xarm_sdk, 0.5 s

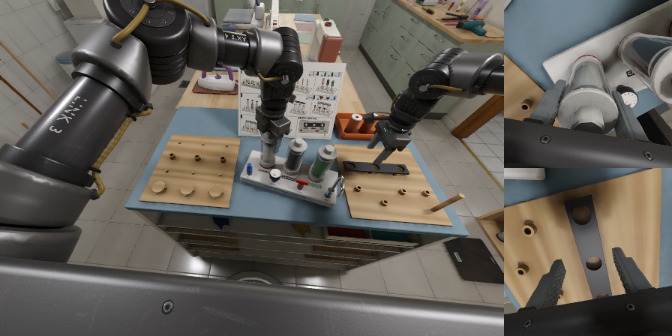R 581 -389 984, 0 0 -100, 100 0 0, 62. L 558 -17 1023, 0 0 -100, -79 -62 0, 57. Camera 123 6 1466, 59 5 -80, 9 -100 0
right.set_servo_cartesian([580.7, -389.1, 983.5, 179.9, 0.1, 90.1])
right.set_gripper_position(477)
left.set_servo_cartesian([557.9, -16.7, 1023.2, 179.8, 0.0, -51.9])
left.set_gripper_position(438)

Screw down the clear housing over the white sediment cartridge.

right.set_servo_cartesian([581.0, -389.2, 983.1, 179.9, 0.1, 90.1])
left.set_servo_cartesian([558.5, -16.1, 1021.7, 179.8, 0.0, -110.5])
left.set_gripper_position(361)
